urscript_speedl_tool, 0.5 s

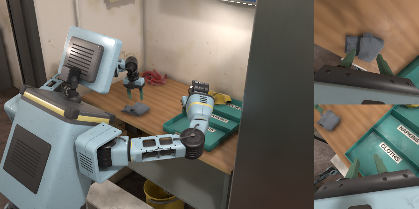R 159 830 1485, -16 83 54, 96 1 27, 43. L -121 876 1721, 8 99 6, 94 -6 -34, 62. Base. Camera 969, 0 47 88, 100 0 0

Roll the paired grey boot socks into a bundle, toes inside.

speedl(in_tool([0.000, 0.000, 0.000, 0.00, 0.00, 0.00]), a=5) # right
rq_move(155) # right
speedl(in_tool([-0.005, 0.042, -0.006, 0.32, 0.06, 0.03]), a=5) # left
rq_move(92) # left
set_base([0.000, 0.000, 0.000])
